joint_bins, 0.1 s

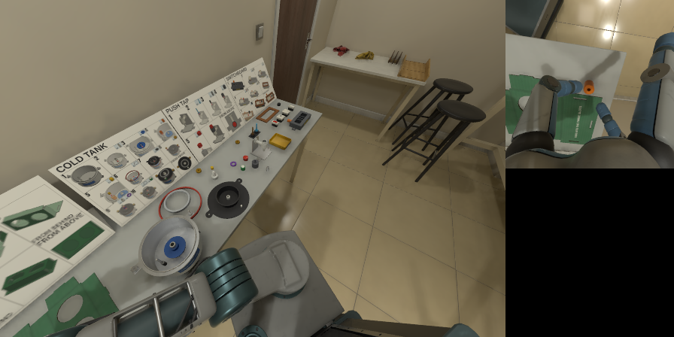R joints -85 -11 54 46 0 80 13, 20 685 71, 0 0 -100, 12 99 0, 42, tips 0 -31 157, 124 0 138, 0 30 157, -124 0 138. Torso joints 562. Base. Camera 9 130 680, 58 -28 -77, -43 -90 0

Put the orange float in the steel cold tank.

129 127 130 132 128 122 128 67 128 128 128 128 128 128 128 128 128 128 128 128 128 128 128 128
